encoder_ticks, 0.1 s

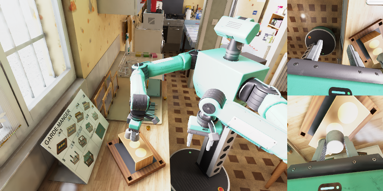R joints 84 7 -81 76 -103 98 107, 641 44 169, 6 -6 -100, 63 78 0, 44. L joints 97 62 -77 118 -78 105 -71, 484 303 298, 0 -1 -100, 77 -64 0, 63. Torso joints 728. Base. Camera 896 623 837, -37 -74 -56, -90 43 4
3003,2130,1128,2918,879,3164,3264,44,3152,2753,1171,3389,1165,3241,1235,63,728,0,0,2048

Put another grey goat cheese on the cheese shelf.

2986,2130,1120,2912,873,3150,3260,39,3152,2753,1170,3389,1165,3241,1235,63,728,0,0,2048
